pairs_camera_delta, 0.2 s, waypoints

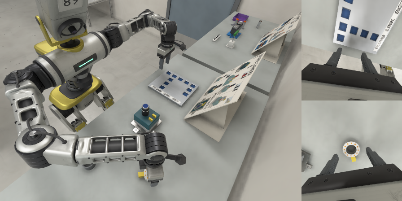R 3 257 581, -5 65 76, 15 76 -64, 83. L 79 -211 915, -5 65 76, -57 61 -55, 58. Base. Camera 665, 5 -64 -76

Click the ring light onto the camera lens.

R: position x=+0 y=+3 z=+4 rotation rx=+0.0 ry=+0.0 rz=-0.1 grip=-5 | L: position x=+0 y=+0 z=+0
